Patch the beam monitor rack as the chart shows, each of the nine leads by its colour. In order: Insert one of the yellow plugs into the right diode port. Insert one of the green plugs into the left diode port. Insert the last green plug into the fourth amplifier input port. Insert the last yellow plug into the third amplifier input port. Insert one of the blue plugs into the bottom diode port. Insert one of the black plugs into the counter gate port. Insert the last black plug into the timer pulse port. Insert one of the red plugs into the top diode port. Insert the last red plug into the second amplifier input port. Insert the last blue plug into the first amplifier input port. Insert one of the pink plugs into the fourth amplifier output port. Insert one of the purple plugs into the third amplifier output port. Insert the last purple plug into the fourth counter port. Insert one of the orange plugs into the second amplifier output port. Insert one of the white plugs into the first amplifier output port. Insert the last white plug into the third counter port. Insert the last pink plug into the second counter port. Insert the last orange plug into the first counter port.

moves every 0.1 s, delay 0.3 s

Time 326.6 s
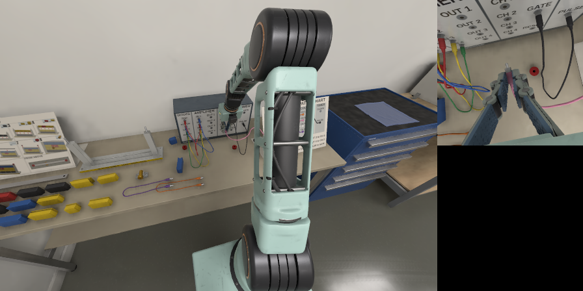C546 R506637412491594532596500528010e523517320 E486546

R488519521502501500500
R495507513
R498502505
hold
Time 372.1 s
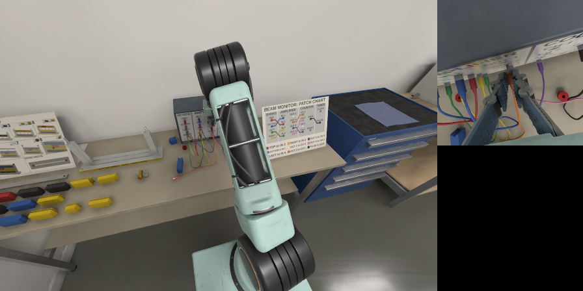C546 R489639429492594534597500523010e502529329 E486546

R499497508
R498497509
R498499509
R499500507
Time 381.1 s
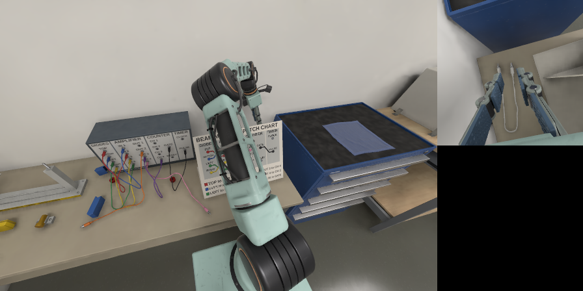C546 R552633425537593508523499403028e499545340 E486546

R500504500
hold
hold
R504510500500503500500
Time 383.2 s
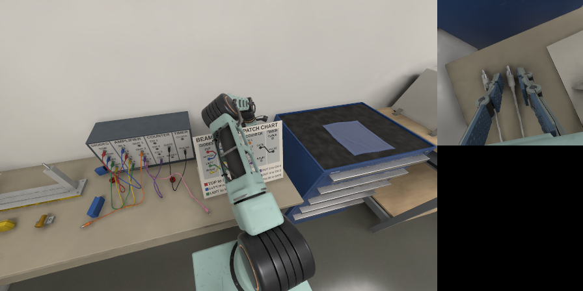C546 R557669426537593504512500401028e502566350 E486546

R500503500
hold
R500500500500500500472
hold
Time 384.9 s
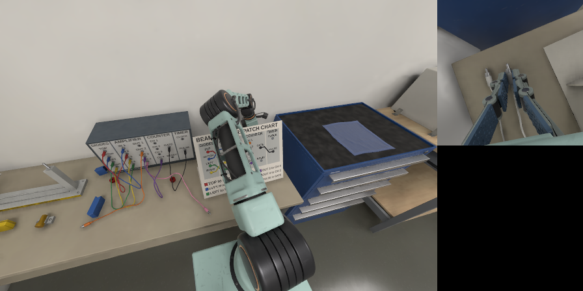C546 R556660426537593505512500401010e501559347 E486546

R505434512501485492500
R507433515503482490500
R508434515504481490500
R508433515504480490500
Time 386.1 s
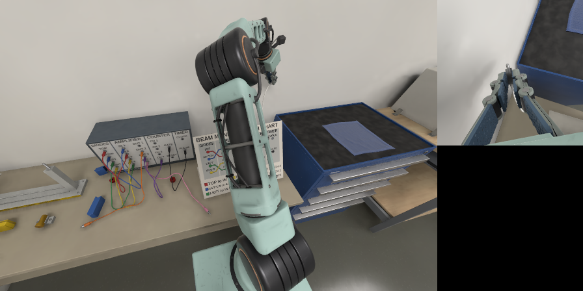C546 R563574443544574551576500435010e508521322 E486546

R479463497500484500500
R473478495500482501500
R467487493499479501500
R461491490498475500500
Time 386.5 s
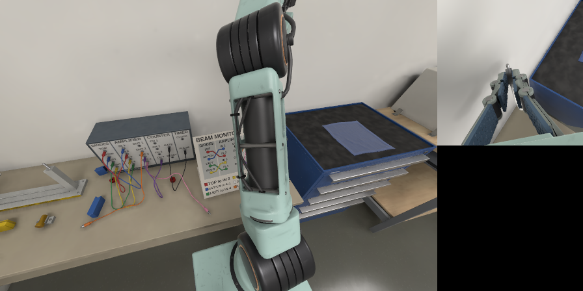C546 R561550444535571562587500451010e514516317 E486546

R455491487498472500500
R451489483499469501500
R446487479499467501500e509492484
R441485474499464500500e507495487
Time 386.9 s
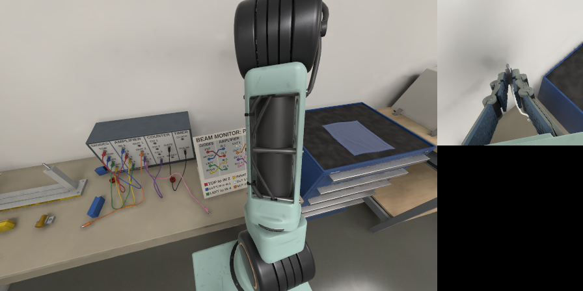C546 R547543441514572568598499481010e519510309 E486546

R438484470499462500500e507497493
R438483466499463500500e505498496
R440483464499466500500
R441483463498470499500
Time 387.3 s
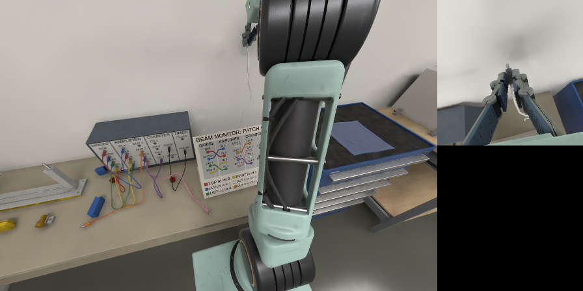C546 R520537430476573564593499536010e524506300 E486546

R445483463498475499500
R447485464497480498500
R449486465497485497500
R450488467497489497500
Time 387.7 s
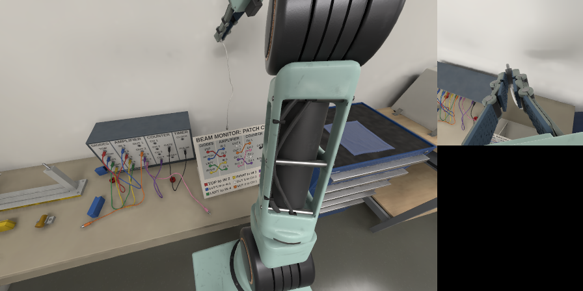C546 R495529414451574545567499574010e523505299 E486546

R455490470497493497500
R461491473497496496500
R464492476497498496500
R467493480496501496500
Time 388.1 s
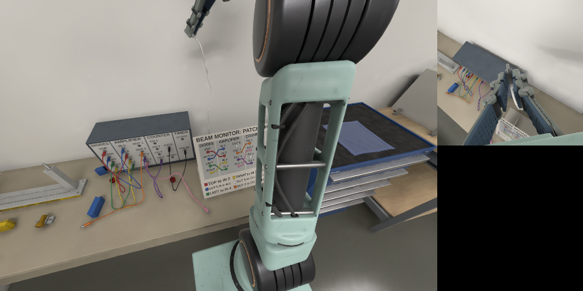C546 R473523399446578532550499586010e519505296 E486546

R471495484496504495500
R475497489497505495500
R479499491497506496500
R483500493497505497500
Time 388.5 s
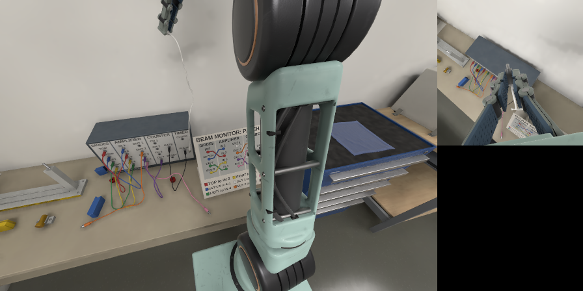C546 R460520390450582528549500587010e516505296 E486546

R487500495498504498500
R491501496498503498500
R494501497
hold
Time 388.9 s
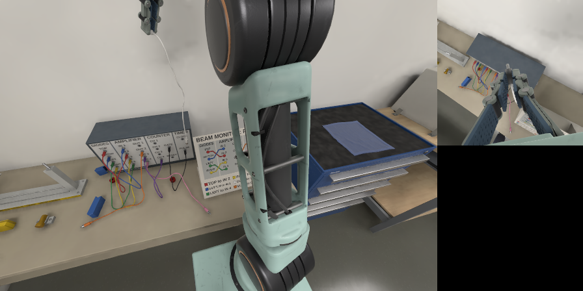C546 R450519385459587528557500582010e509507299 E486546

R499499500500500500500
R500499500
hold
hold
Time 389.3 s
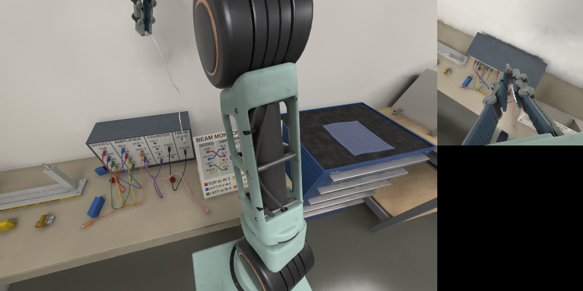C546 R448520384461588528558500581010e507508300 E486546

hold
hold
hold
hold
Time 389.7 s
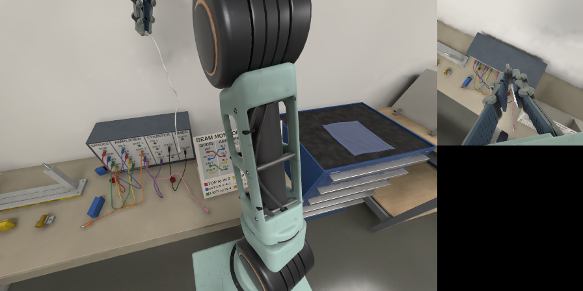C546 R448520385461588528558500581010e507508300 E486546

hold
hold
B499503500
B496508500
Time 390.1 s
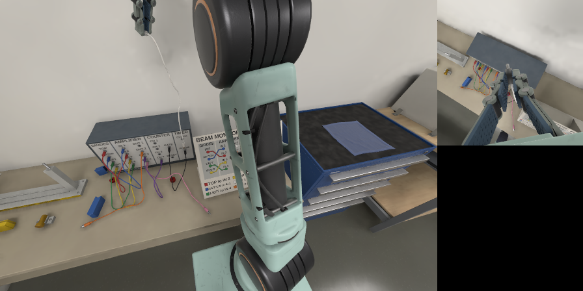C546 R448519385461588528558500581010e507508300 E486546

B494513500
B492517500
B490522500
B488526500
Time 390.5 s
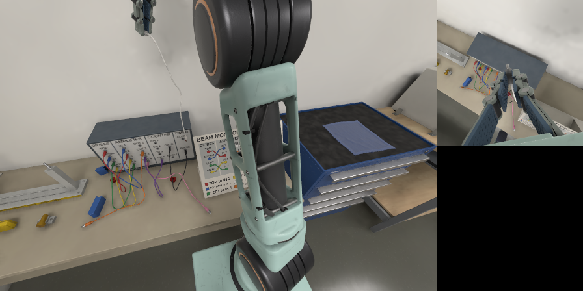C546 R448520385461588528558500581010e506508299 E486546

B486529500
B485532500
B484535500
B484536500
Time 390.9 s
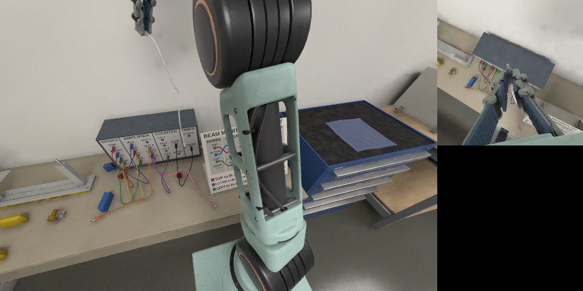C546 R448519385461588528558500581010e506508298 E486546

B483536501
B482537501
B482537500
B483537500
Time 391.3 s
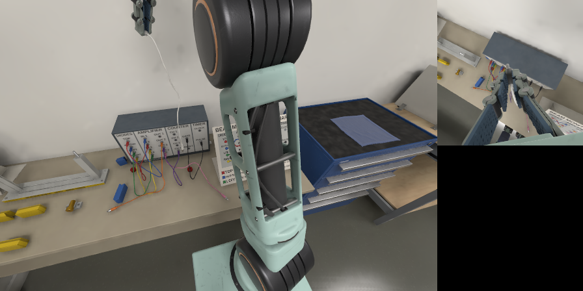C546 R448520385461588528558500581010e506508298 E486546

B484535500
B485533500
B486530500
B488527500
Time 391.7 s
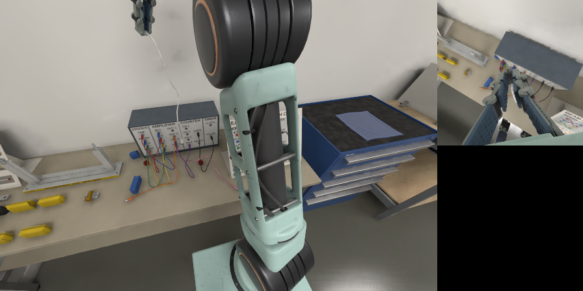C546 R447519385461588528558500581010e507508300 E486546

B489523500
B491519500
B493515500
B495510500
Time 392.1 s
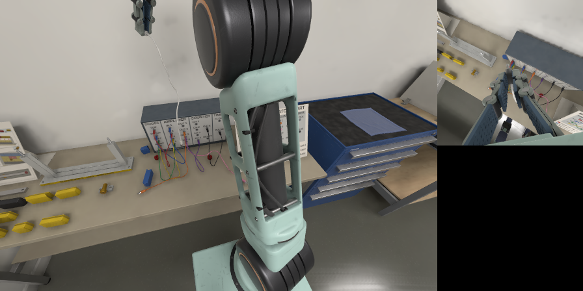C546 R448519385461588528558500581010e507508300 E486546

B497505500
hold
hold
hold
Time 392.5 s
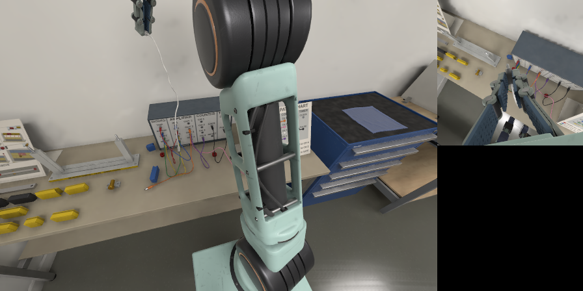C546 R448520385461588528558500581010e507508300 E486546

hold
hold
hold
hold
